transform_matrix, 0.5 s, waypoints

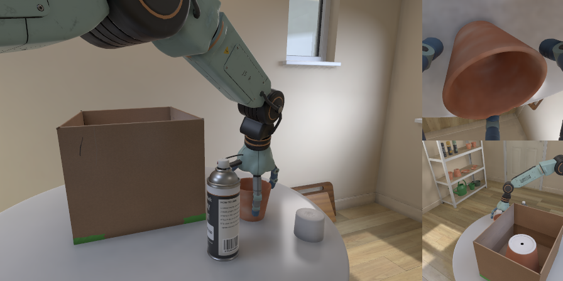R 719 -95 67, 32 13 -94, 87 37 34, 110, tips 0 -65 147, 54 31 148, -54 31 148. Camera 106 -259 337, 89 41 -21, 42 -91 0
matrix: -0.389 0.865 0.316 0.719 0.921 0.366 0.132 -0.095 -0.001 0.342 -0.940 0.067; gripper: 0.110; thumb: 0.000 -0.065 0.147; index: 0.054 0.031 0.148; middle: -0.054 0.031 0.148

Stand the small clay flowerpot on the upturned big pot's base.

matrix: -0.388 0.865 0.318 0.719 0.922 0.365 0.131 -0.096 -0.003 0.344 -0.939 0.068; gripper: 0.106; thumb: 0.000 -0.060 0.147; index: 0.051 0.029 0.146; middle: -0.053 0.030 0.146
